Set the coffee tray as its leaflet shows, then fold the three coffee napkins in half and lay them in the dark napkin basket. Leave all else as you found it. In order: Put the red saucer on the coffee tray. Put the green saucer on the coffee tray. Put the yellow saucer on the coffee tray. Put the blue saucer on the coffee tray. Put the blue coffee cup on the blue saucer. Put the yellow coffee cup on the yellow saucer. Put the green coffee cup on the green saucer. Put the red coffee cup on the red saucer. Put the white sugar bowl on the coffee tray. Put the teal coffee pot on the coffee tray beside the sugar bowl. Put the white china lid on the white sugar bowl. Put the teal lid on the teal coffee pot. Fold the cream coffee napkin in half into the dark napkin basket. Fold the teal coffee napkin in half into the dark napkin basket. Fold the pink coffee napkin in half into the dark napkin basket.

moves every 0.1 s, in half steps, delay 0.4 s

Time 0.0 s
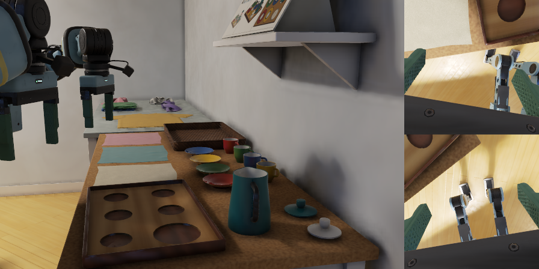C512 R429538414500600500479500402110e408517348 L431544518500600500479500402110e383505576

hold
B501502502
B505506508
B510512516
B515518523
B520524530
B524528536
B526532541
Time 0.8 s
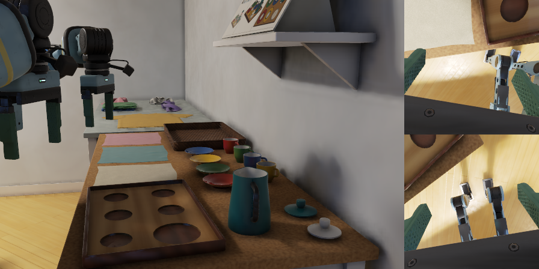C512 R430538417500600500480500402110e410517350 L431544520500600500480500402110e383505578

B527535544
B529536546
B529536546
B529536546
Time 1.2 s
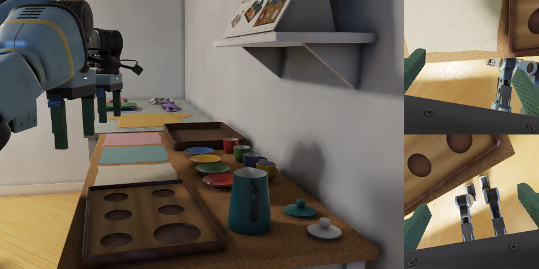C512 R446538439500600500492500400110e434517371 L435544542500600500492500400110e380505595

B528535544
B525532541
B522528535
B519523530
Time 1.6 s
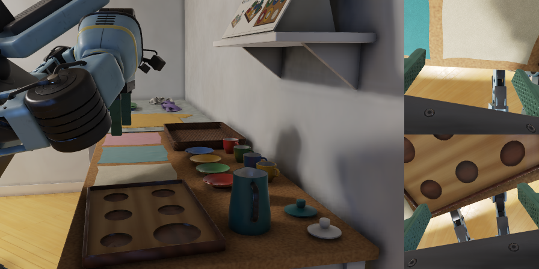C512 R461538469500600500505500400110e459517401 L436544570500600500505500400110e374505614

B515518523
B510512516
B505506508
hold
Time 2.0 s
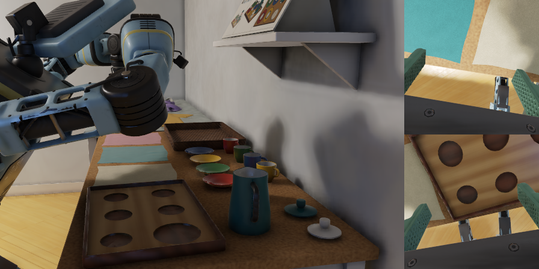C512 R469538495500600500516500401110e475517426 L433544592500600500516500401110e367505629

hold
hold
hold
R502500498
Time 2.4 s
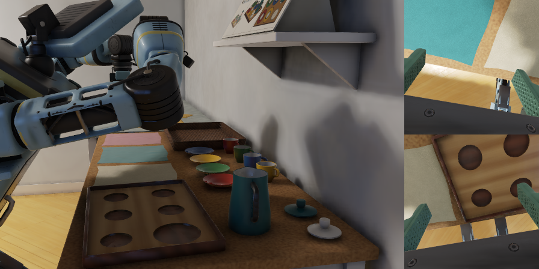C512 R471538502500600500519500402110e479517433 L432544598500600500520500402110e365505633

R503502483500506500500e497488476
R503504465500514500500e495478450
R507504440500522500500e490474427
R509508419500528500500e481470402
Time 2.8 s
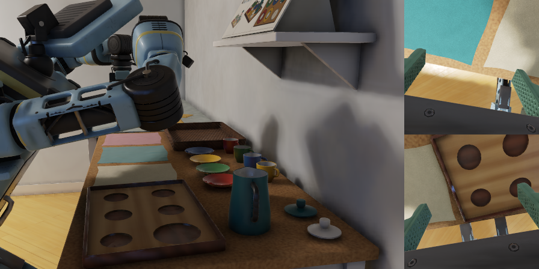C512 R471538501500600500519500402110e479517433 L432544598500600500519500402110e365505633

R511510406500532500500e468460384
R511510400500536500500e460468386
R511508398500536502500e462496395
R511510398500536502500e461514402
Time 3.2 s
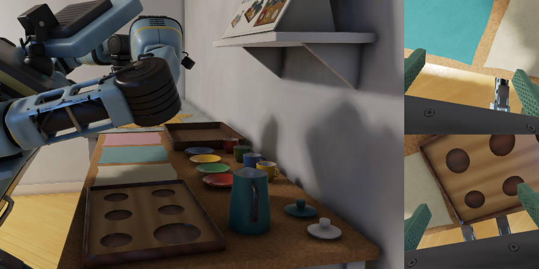C512 R473539489500600500504500400110e476512418 L432544598500600500519500402110e365505633

R513510400498536500500
R513508400498536500500
R511508400500536500500
R511508398500538500500
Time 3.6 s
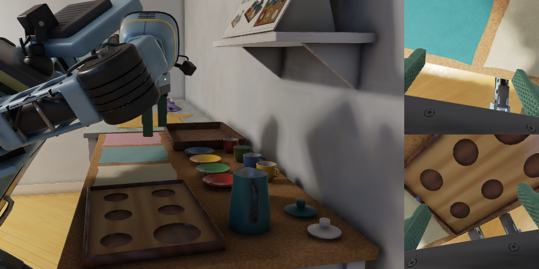C512 R475541468500600501477500403110e468509394 L432544598500600500519500402110e365505633

R511510400498538500500e439520426
R509510400498536500500
R509508400498536500500
R511508400500536500500
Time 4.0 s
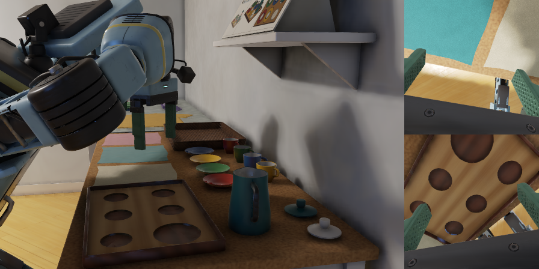C512 R478543446500600501451501413110e457515376 L432544598500600500519500402110e365505633

R513508398500536500500
R513510398498536500500
R513508398498538500500
R513508398498538500500
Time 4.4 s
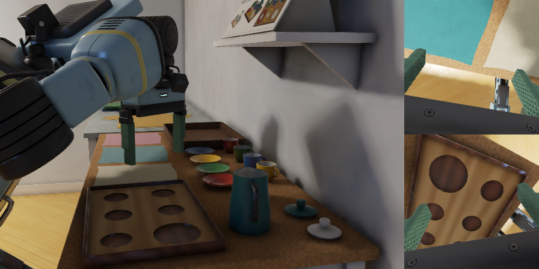C512 R480545424500600501429500429110e443520363 L432544598500600500519500402110e365505633

R511510398500536500500
R510510402500536500500
R510510413498532498500e461504485 Le500502500
R510508427498526498500e470502492
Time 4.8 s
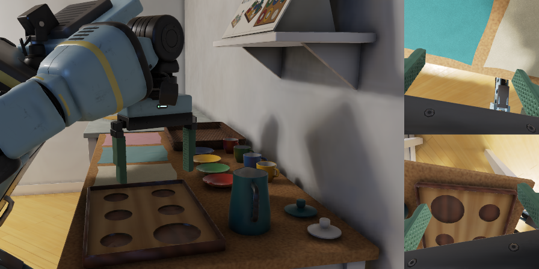C512 R482547404499600500414500449110e434525357 L432544598500600500519500402110e365505633

R509506441500522498500e479504496
R507506460500516500500e491504496
R505502483498508500500e500500498
R501500496e502498500
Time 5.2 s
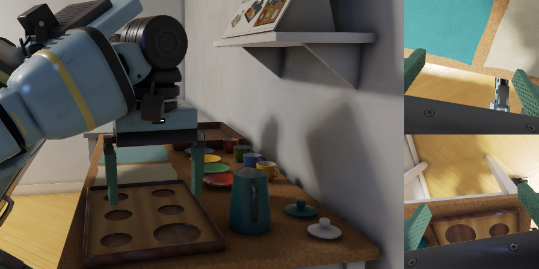C512 R484549385500600500404500471110e424528352 L432544598500600500519500402110e365505633

R500500500e500500500
Re500500500
hold
hold
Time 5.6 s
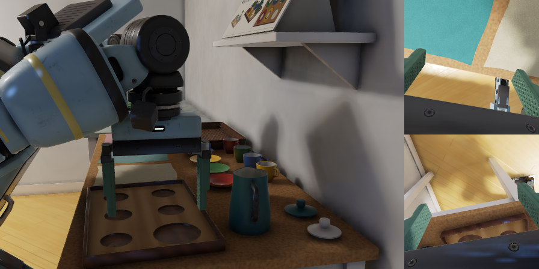C512 R486550377500600500402500481110e422528351 L432544598500600500519500402110e365505633

hold
L500500502
L501502504498498498500
L501502506496496499500
L502504510493494497500e491516504
L502506512491492498500e487522507
L502508512489492496500e489526506
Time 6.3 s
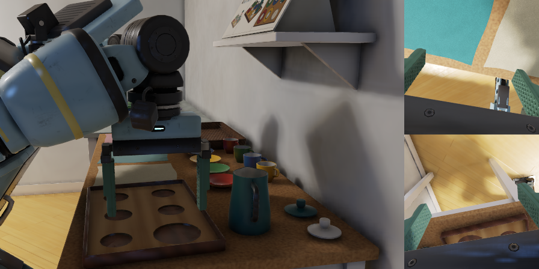C512 R486550377500600500402500481110e422528351 L432544598500600500520500402110e365506633

L503512514489490496500e489534508
L505514513487490496500e491538508
L509516513485490495500e493542507
L512518512483490495500e496550509
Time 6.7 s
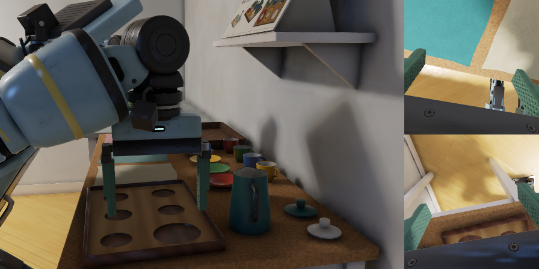C512 R486550377500600500402500481110e422528351 L433545600502600494524494403110e363510634

L516522509483492495500e504556509
L519526504481494496500e508560509
L522526498479494496500
L529526492479496498500e522560506
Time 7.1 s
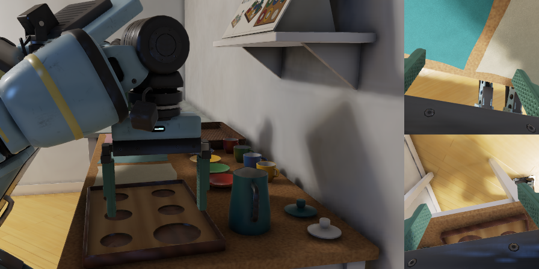C512 R486550377500600500402500481110e422528351 L434548603507598484531482407110e361520636

L534530485479500498500
L539526478481502497500
L545526469481504497500e550556496
L552524462484506499500e558546495
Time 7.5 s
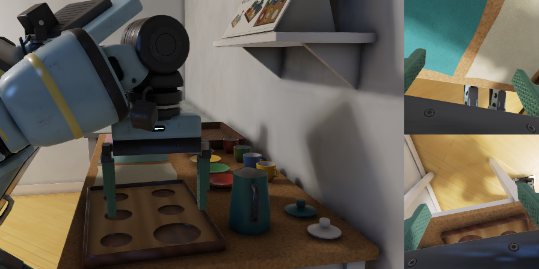C512 R486550377500600500402500481110e421528351 L438554603511595469535467412110e365534638

L552520453485508499500e566540492
L555516445488512500500e573534488
L555510438490514500500e578526483
L556506432494516499500e584514480
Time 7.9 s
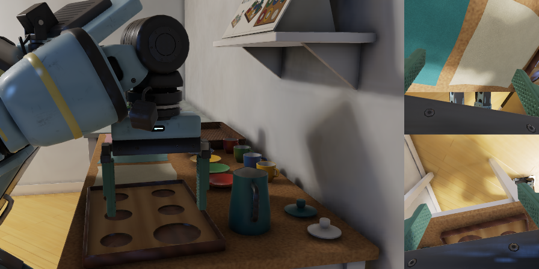C512 R486550377500600500402500481110e421528351 L447559598511589456532455417110e375545637

L554502429498518500500e585504478
L551498427502518500500e587492473
L548496424506518501500e586484469
L545494424510518500500e583474466
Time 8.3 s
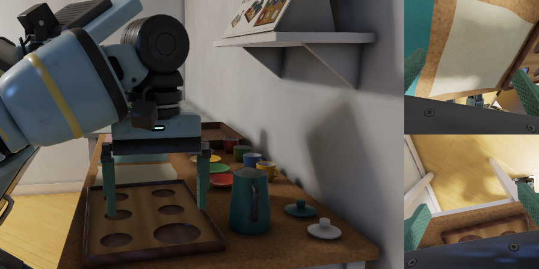C512 R486550377500600500402500481110e422528351 L459562586506585447525448418110e393551634

L539492427512518498500e577466465
L534488432516516497500e572460462
L531488437518516499500e569454458
L528488442520514496500e561450458
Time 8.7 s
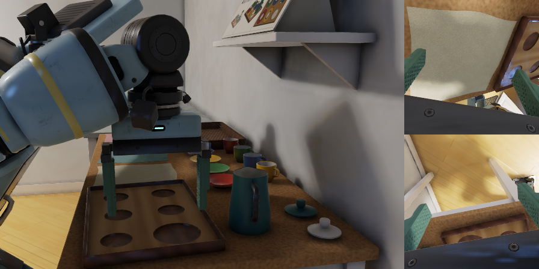C512 R486550377500600500402500481110e422528351 L470562569498586450513450414110e412548627

L525490448522512496500e551446460
L522488455522510496500e543444461
L519488462521510494500e539446460
L518490468523508494500e530448464
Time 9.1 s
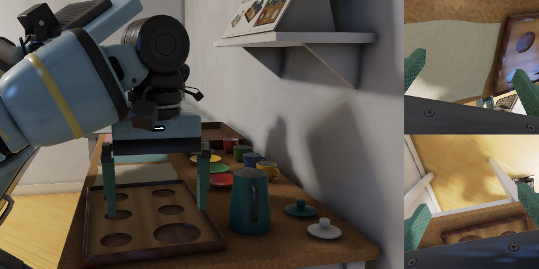C512 R486550377500600500402500481110e422528351 L478560555493592461501461408110e426538618

L517490474521506494500e527450462
L514490479519504494500e520454468
L511492484517504495500e515460471
L510492488515504495500e513466473
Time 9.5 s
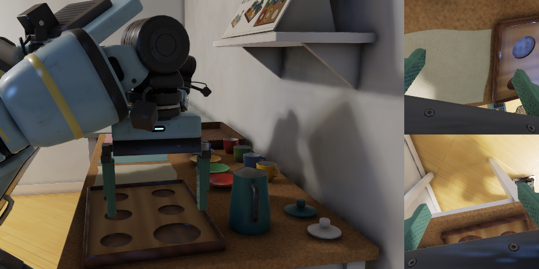C512 R486550377500600500402500481110e422528351 L482558546494597476494475403110e433529611

L509492492513502495500e510474478
L507494495511500496500e507480482
L505494495507500497500e502482489
L504496497
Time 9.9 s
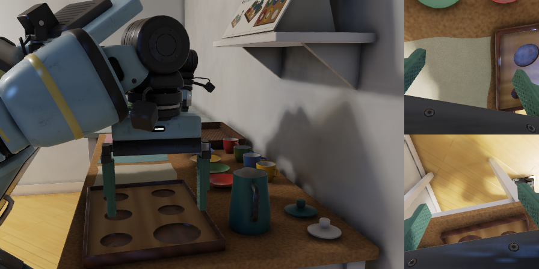C512 R486550377500600500402500481110e421528351 L485556542497600491489491401110e438519604

hold
hold
hold
hold
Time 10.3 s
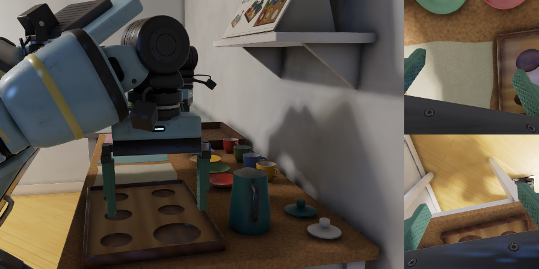C512 R486550377500600500402500481110e422528351 L487554540500600500488500401110e440513600

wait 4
L511510494502502500500
L526520487502506500500
L543534480500508500500
L557542477500508500500
L564552473500510500500
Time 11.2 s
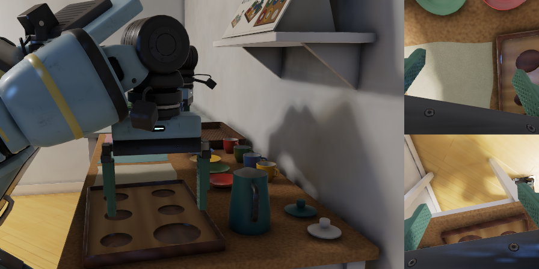C512 R486550377500600500402500481110e422528351 L487554540500600500488500401110e441514599

L569556468500512500500
L571558468500512500500e532526433
L572556470500512498500e529524429
L568550473502512498500
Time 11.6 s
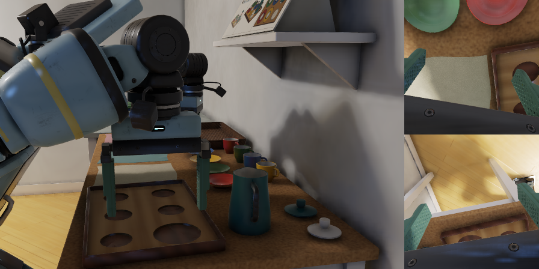C512 R486550377500600500402500481110e422528351 L497562535500600500482500402110e447519590

L559544477502510498500
L541530482500506498500
L526520489500504498500
L515508493
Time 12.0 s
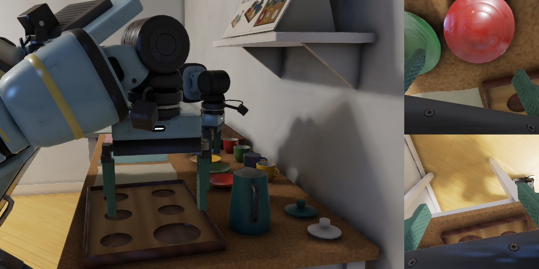C512 R486550377500600500402500481110e422528351 L512574529499600500473500404110e453525574

hold
L500500500
hold
L500502502
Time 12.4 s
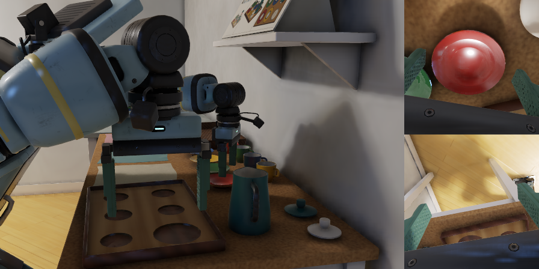C512 R486550377500600500402500481110e422528351 L520581525499600500469500405110e455528566

L504512499
L508522498
L510528498
L508528500
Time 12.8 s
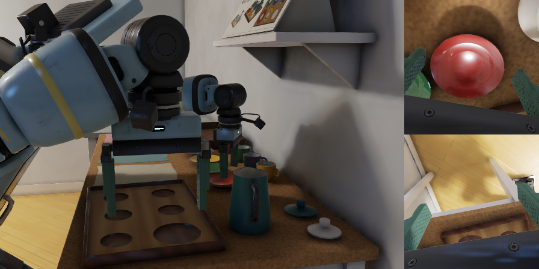C512 R486550377500600500402500481110e422528351 L521581525500600500469500405110e455528566

L504526501498500498500
L502522500
L498516500
L496510501
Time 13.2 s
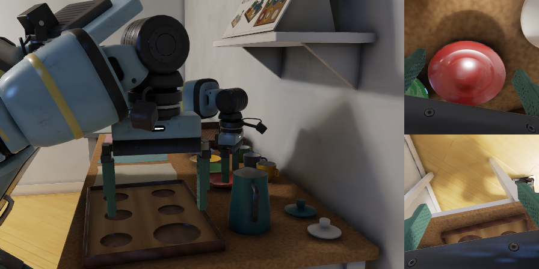C512 R486550377500600500402500481110e422528351 L522585525500600500469500405110e455531563

L496504501
hold
hold
hold
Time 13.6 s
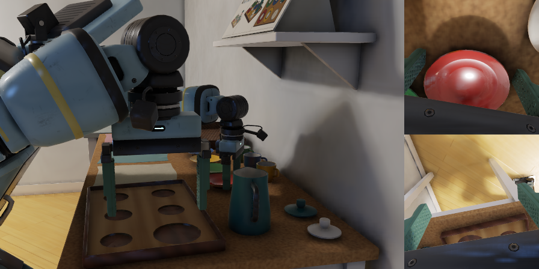C512 R486550377500600500402500481110e422528351 L522590525500600499469500405110e455533565

L498500500
L496500501502500502491
hold
L500500498500500500500
L500500500
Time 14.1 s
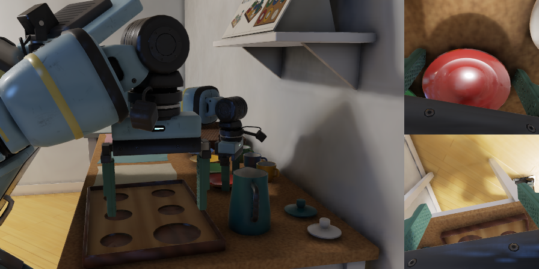C512 R486550377500600500402500481110e422528351 L522590525501600499469500405110e455533565

hold
hold
L500490500
L500480498
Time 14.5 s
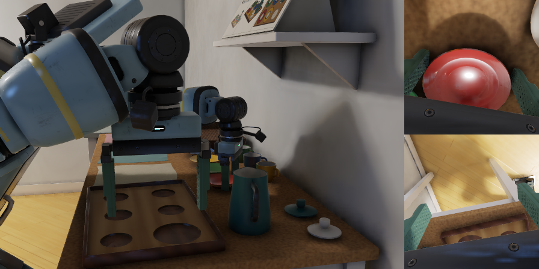C512 R486550377500600500402500481110e422528351 L521590525500600500469500405102e455533565

L500474498
L498474500
L500476500
L502480500e498484498
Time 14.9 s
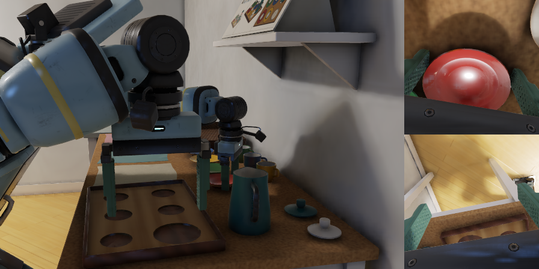C512 R486550377500600500402500481110e422528351 L521589525500600500469500405102e455532565

L500488500e500486498
hold
hold
L500502500
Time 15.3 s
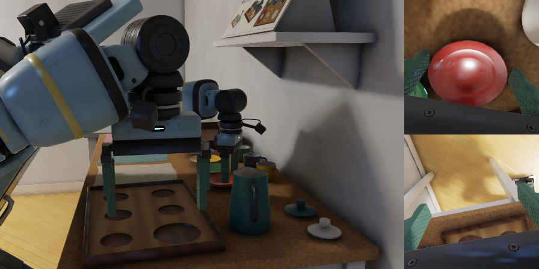C512 R486550377500600500402500481110e422528351 L521583525500600500469500405101e455529565

L500502500500500500509
hold
L500500500
hold
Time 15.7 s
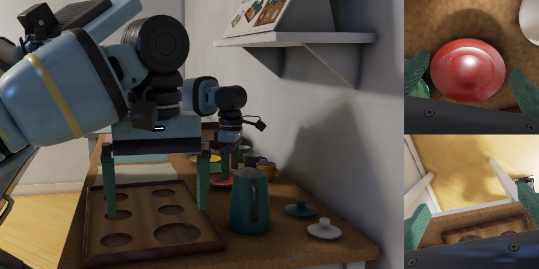C512 R486550377500600500402500481110e421528351 L521582525500600500469500405101e455528565

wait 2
L502510500
L504520499
L504524499
L504524499
L500522498
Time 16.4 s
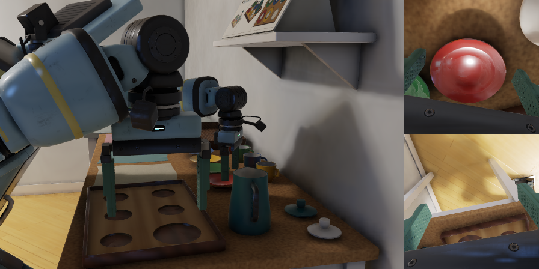C512 R486550377500600500402500481110e421528351 L521582525500600500469500405110e455529565

L496520499
L492512502
L491504506
L491502506
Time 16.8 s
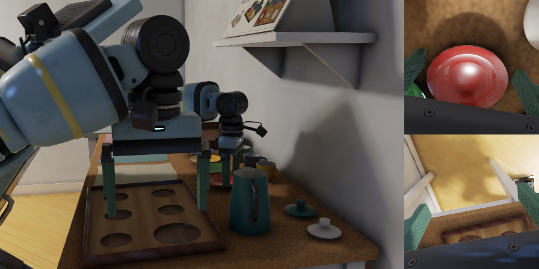C512 R486550377500600500402500481110e421528351 L522588525500600500469500405110e455532564

L491502504
hold
hold
hold
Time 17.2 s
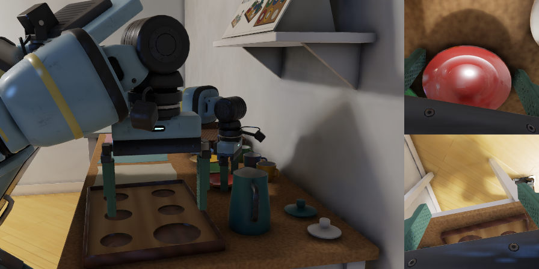C512 R486550377500600500402500481110e421528351 L521590525500600500469500405110e455533566

L500500500500500500493
hold
L500500500500500500493
hold
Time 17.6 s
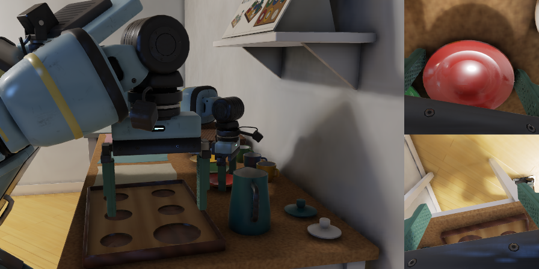C512 R486550377500600500402500481110e421528351 L519590526500600500469500405110e455533568

hold
hold
L500500500500500500493
L500500500500500500504
